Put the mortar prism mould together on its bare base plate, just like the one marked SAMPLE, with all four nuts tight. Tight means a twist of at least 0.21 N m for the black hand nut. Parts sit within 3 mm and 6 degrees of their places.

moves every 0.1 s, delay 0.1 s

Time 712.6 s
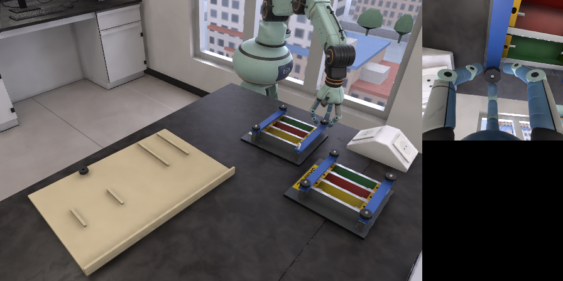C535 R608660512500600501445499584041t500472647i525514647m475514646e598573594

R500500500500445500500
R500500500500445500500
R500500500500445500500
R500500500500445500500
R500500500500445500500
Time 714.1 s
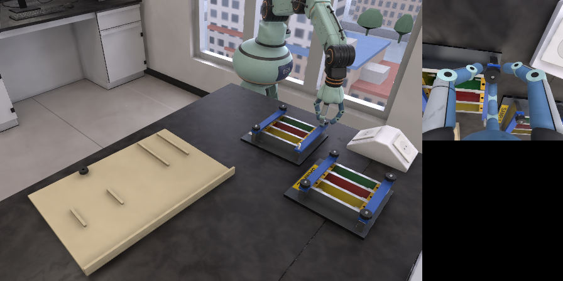C535 R608661512500600500554500416041t500472647i525514647m475514646e598572594

R500500500500445500500
R500500500500445500500
R500500500500444501500
R500500500500445501500
R500500500500445500500
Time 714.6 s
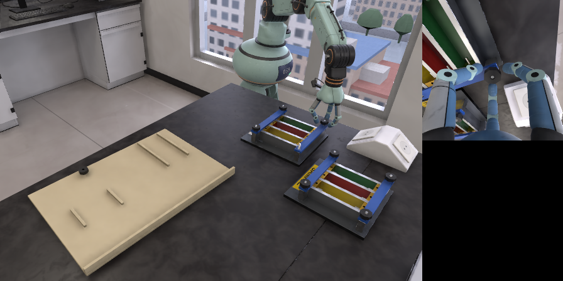C535 R608661512500600500600500504041t500472647i525514647m475514646e598573594

R500500500500445500500
R500500500500446500500
R500500500500446501500t500505500i495497499m504498500
R500500500500445501500
R500500500500449500500t500505500i495497500m504498500
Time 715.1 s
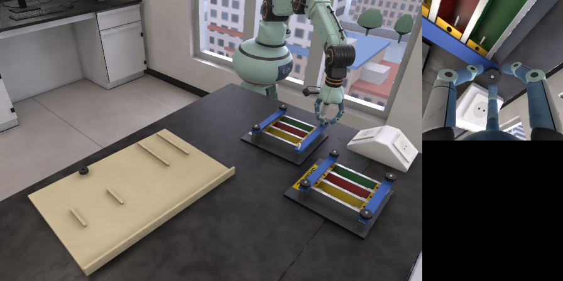C535 R608660512500600500547500588037t500474647i523513647m477514647e598573594

R500500500500468500500t500505500i496497500m504497500
Rt500505500i496497500m504497500
Rt500500499i495497500m504497500
R500500500500500500500t500502499i498499499m501500500
Rt500507497i493496496m506497497
Rt500512496i488493494m511494495
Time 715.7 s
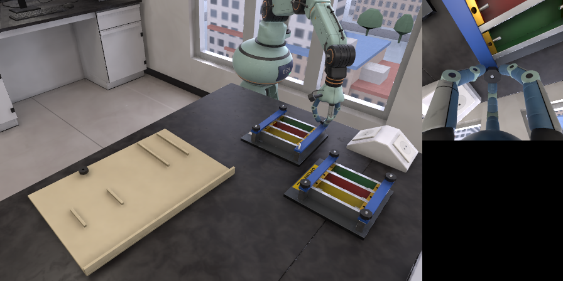C535 R607660512500600500510500600028t500477647i518511647m481511647e598573594

R501500500500504500500t500513495i486492493m514492493
R501500500500523500500i486492493
R501500500500544500500
R500500500500553500500i485493493m512491493
R500500500500555499500
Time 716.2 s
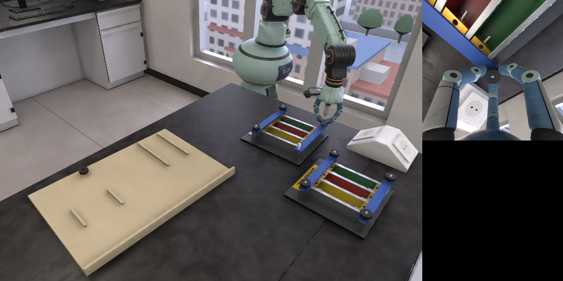C535 R608661512499600500552500586025t500479647i518509647m483511646e598573594

R500500500500555499500
R500500500500555500500
R501500500500555500500
R501500500500555500500
R500500500500555500500
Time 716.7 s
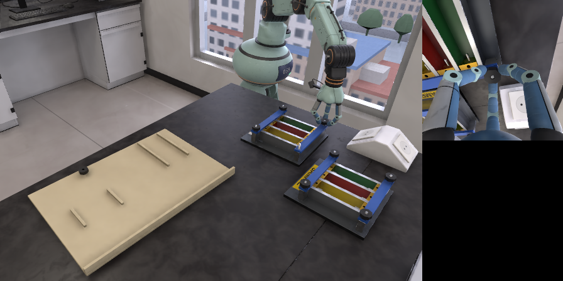C535 R608661512500600500600500498025t500479647i518509647m483511646e598573594

R500500500500555500500
R500500500500555500500
R500500500500555499500
R500500500500555499500
R500500500500555500500
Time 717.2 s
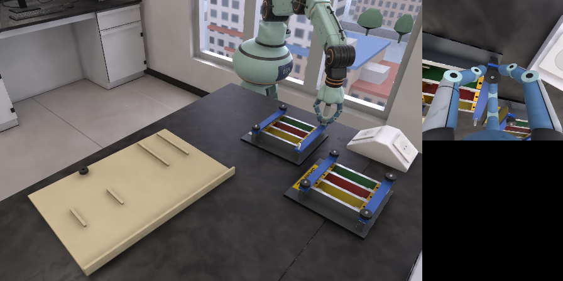C535 R608661512500600500549500413025t500480647i518510647m482511646e598573594

R500500500500555500500i485494493m512490493
R500500500500555500500
R499500500500555500500
R499500500500555500500
R499500500500555500500
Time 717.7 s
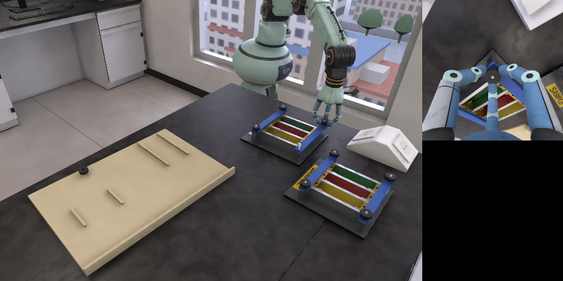C535 R608661512500600501449500414025t500480647i518510647m482511646e598573594

R500500500500555500500
R500500501499555500500
R500500501499555500500
R500500501500555500500
R500500501500555500500
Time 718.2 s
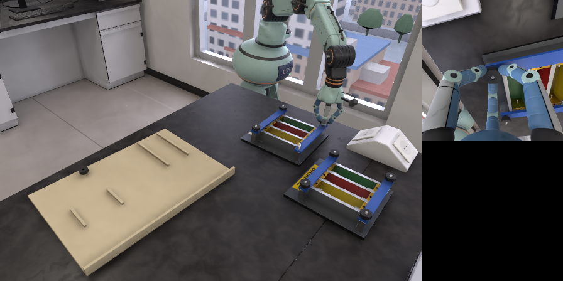C535 R608661511500600500400500500025t500480647i518510647m482511646e598573594

R500500501500555500500
R500500501500555500500
R500500501500555500500
R500500501500551500500t500508497i489495495m509492495
R500500501500532500500t500503499i496498499m503497499
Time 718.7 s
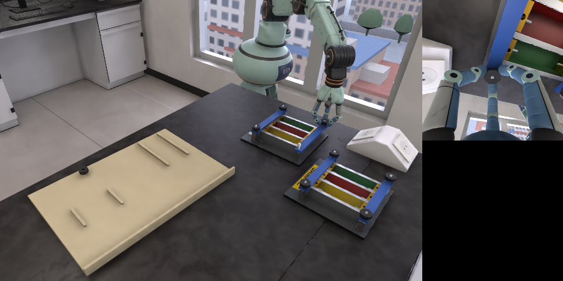C535 R608661511499600500449500586025t500480647i518510647m482510646e598573594

R501500501500512500500t500499500i501501500m499501500
Rt500497500i503502500m497502500
Rt500496500i504503500m496503500
R500500500t500494499i505504499m494503500
Rm496502500
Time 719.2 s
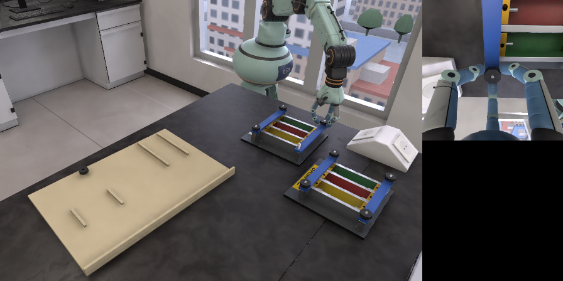C535 R608661512499600500467500594034t500475647i521512647m479513646e598573594

Rt500498500i502502500
hold
hold
R500500500500477500500
R500500500500453500500
R500500500500445500500i500499500
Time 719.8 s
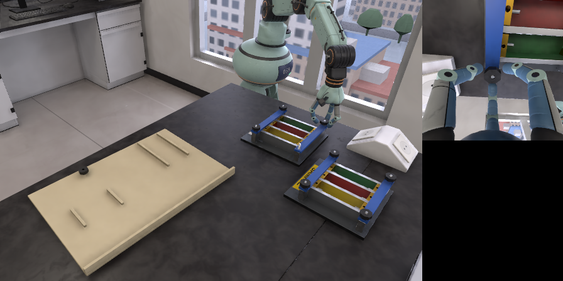C535 R608661512499600500454500589041t500472647i524515647m476514646e598573594

R500500500500445500500
R500500500500445500500
R500500500500445500500
R500500500500445500500
R500500500500445500500
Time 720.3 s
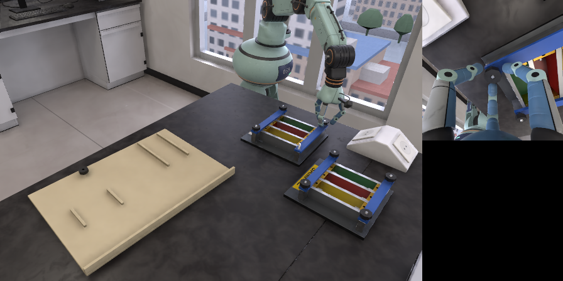C535 R608661512500600500400500505040t500472647i524514647m476514646e598573594

R500500500500445501500
R500500500500445501500
R500500500501445500500
R500500500501445500500
R500500500500445500500
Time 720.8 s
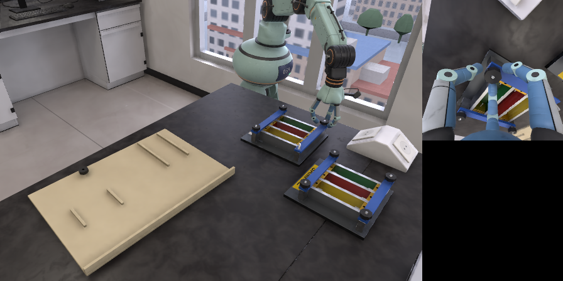C535 R608661512500600500445500416040t500472647i524514647m476514646e598573594

R500500500500445500500
R500500500500446500500
R500500500500446500500
R500500500500445500500
R500500500500445500500
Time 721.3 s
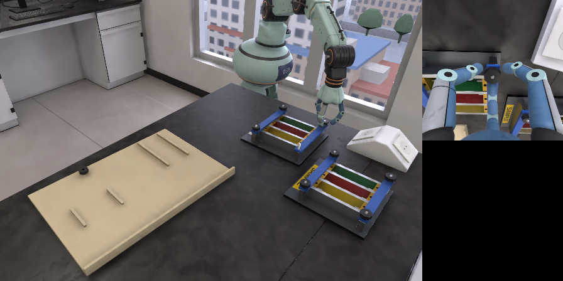C535 R608661512500600500545500410040t500472647i524514647m476514646e598573594

R500500500500445501500
R500500500500445501500
R500500500500445500500
R500500500500445500500
R500500500500446500500
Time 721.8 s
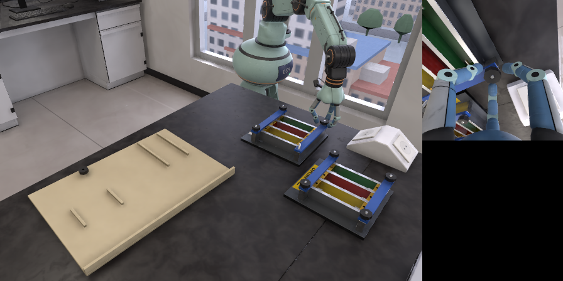C535 R608661512500600500600500494040t500472647i524514647m476514646e598573594

R500500500500446500500
R500500500500445500500
R500500500500445500500t500506500i495498500m504498500
R500500500500446500500
R500500500499449500500t500506500i495498500m504498500
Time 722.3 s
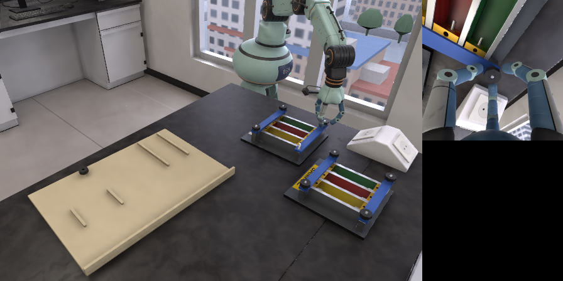C535 R608661512500600501556499583038t500473647i524513647m476514646e598573594

R500500500499468500500i495497500m504497500
Rt500500499i496497500m504497500
Ri495497500m504497500
R500500500500500500500t500506498i496497498m504498498
Rt500511497i491495495m509496496
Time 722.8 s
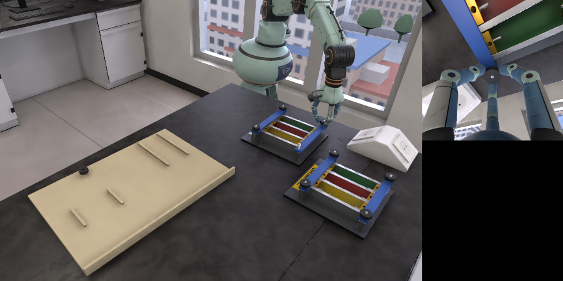C535 R608661512500600500510500599028t500477646i518510648m481511647e598573594

R500500500500504500500i490495494m509496495
R500500500500523500500i491494495
R500500500500544500500t500508497i490494495m509495496
R500500501500554500500t500509496i489493494m510494495
R500500501501554500500t500510496i487492494m511493495
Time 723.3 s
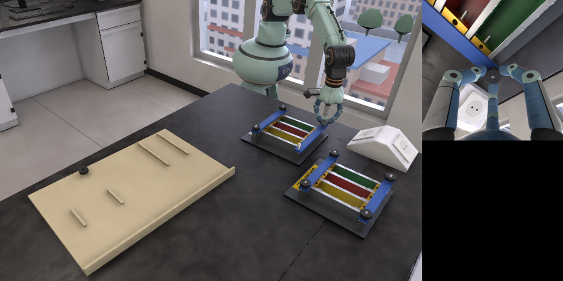C535 R608661511500600500552500585026t500479647i518510647m482511646e598573594

R500500500501554500500t500511495i486492493m512492494
R500500500500555500500
R500500501500555500500
R500500501500555499500
R500500500500555499500
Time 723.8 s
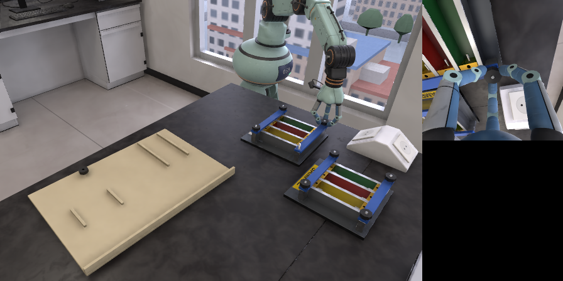C535 R608661512500600500600500498025t500480646i517511646m482510646e598573594

R500500500500555500500
R501500500500555500500
R501500500500555500500
R500500500500555500500
R500500500500554499500
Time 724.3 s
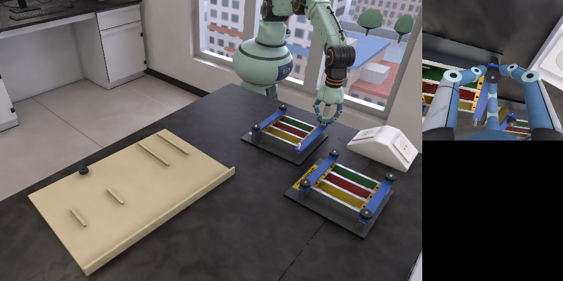C535 R608661512499600500548501412025t500480646i518511646m482510646e598573594

R500500500500554499500
R500500500500555500500
R500500500500555500500
R500500500499555500500
R500500500499555500500
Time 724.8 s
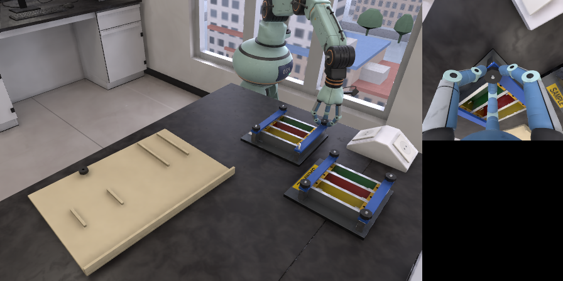C535 R608661512500600501449500414025t500480646i518511646m482511646e598574594

R500500500500554500500
R500500500500556500500
R500500500500556500500
R500500500500554500500
R500500500500555500500
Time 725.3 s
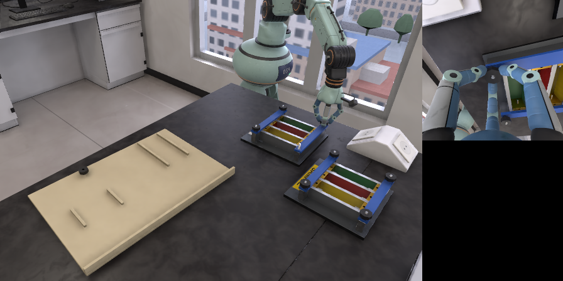C535 R608661512500600500400500500025t500480646i518511646m482511646e598573594

R500500500500556500500t500510496m513493494
R500500500500555500500
R500500500500555500500
R500500500500551500500t500508497i489494495m509495496
R500500500500533500500t500503499i496498499m503498499
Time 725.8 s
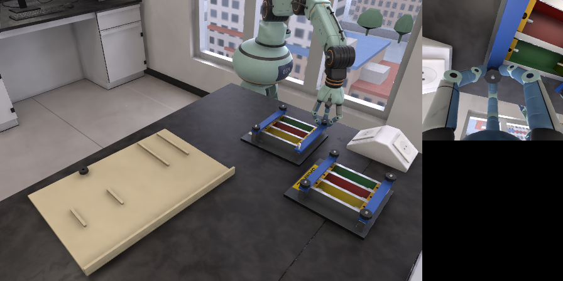C535 R608661512500600501449500586025t500480646i518510646m482511646e598574594

Rt500499500i501501500m499500500
Rt500497500i503502500m497501500
R500500501500500500500t500495500i504502500m496502500
Rt500494500i505503500m494503500
Rm496502500
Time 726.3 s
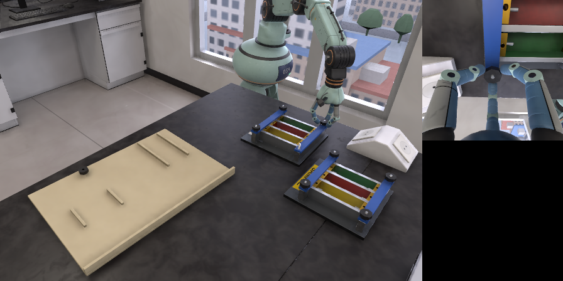C535 R608661512500600500466500594034t500475647i522512647m479513646e598573594

Ri502501500m498501500
hold
hold
R500500500500477500500
R500500500500454500500
R500500500500445500500
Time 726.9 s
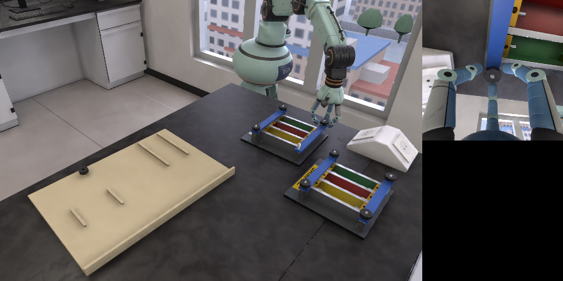C535 R608661512500600500445500584040t500472647i524514647m476514646e598573594

R500500500500445500500
R499500500500445500500
R499500500500445500500
R500500500500446500500
R500500500500445500500
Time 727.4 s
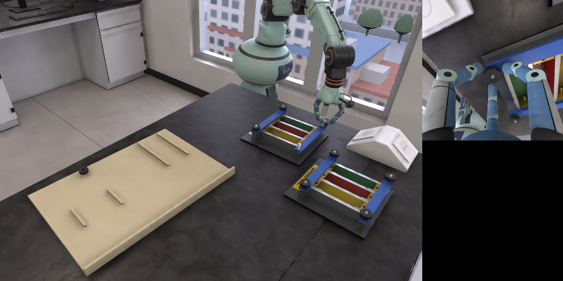C535 R608661512500600501400500494040t500472647i524514647m476514646e598573594

R500500500500445500500
R500500500500445500500
R500500500500445500500
R500500500500445500500
R500500500500445500500
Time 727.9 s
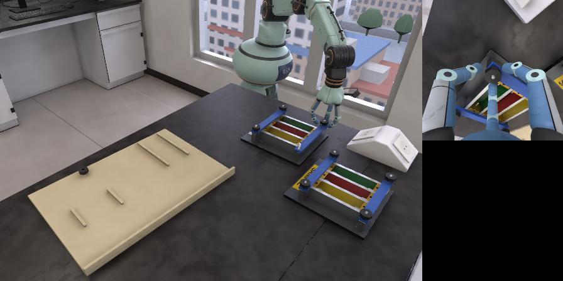C535 R608661512500600500454500411040t500472647i524514647m476514646e598573594

R500500500500445500500
R500500500500445500500
R500500500500444500500
R500500500500445500500
R500500500500445501500
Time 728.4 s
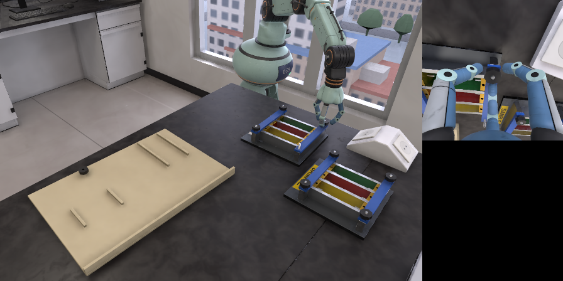C535 R608661512500600500554500416040t500472647i524514647m476514646e598573594

R500500500500446501500
R501500500500445500500
R500500500500445500500
R500500500500445500500
R500500500500446500500
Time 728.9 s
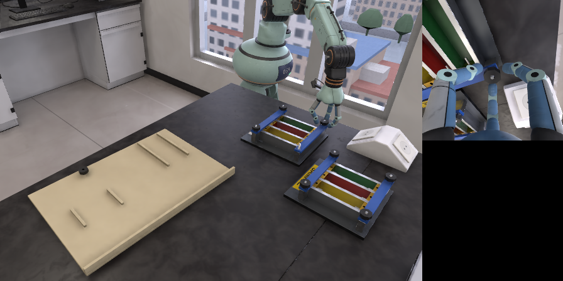C535 R608661512500600500600500504040t500472647i524514647m476514646e598573594

R500500500500445500500
R500500500500445501500
R500500500500445501500t500505500i495497500m504498500
R500500500500446500500
R500500500500449500500t500505500i495497500m504498500
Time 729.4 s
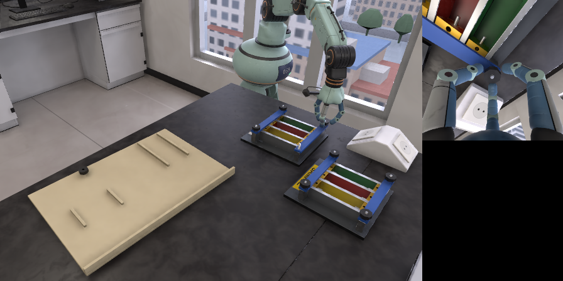C535 R608661512499600501547500588036t500474647i522513647m477513646e598573594

R500500500500468500500t500505500i495497499m504497500
R500500500500489500500t500505500i495497500m504497500
Rt500500499i499499500m504497500
Rt500503499i497498498m502499499
R500501500500504500500t500507497i492494495m507496496
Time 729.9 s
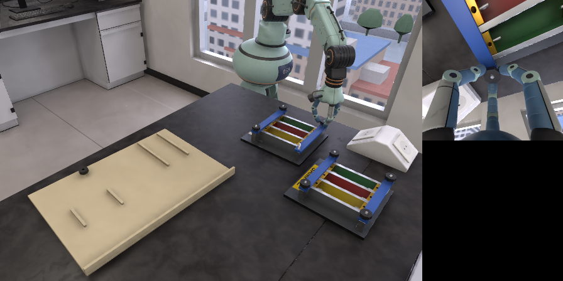C535 R608661512500600500510500600028t500477647i519511648m481511647e598573594

R500500500500523500500t500510496i489493494m509495495
R500500500500544500500
R500500500500553500500i489494495m509494496
R500500500500555500500t500510496i488493494m510492495
R500500500500555500500t500511495i486492493m511491494
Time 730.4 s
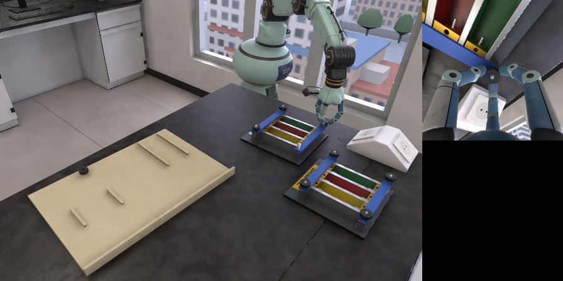C535 R608661512500600500568500573026t500479646i518511646m483511646e598573594

R500500500500555500500
R500500500500555500500
R500499500500554500500t500511496
R500499500500555500500i486491493
R500500500500556500500
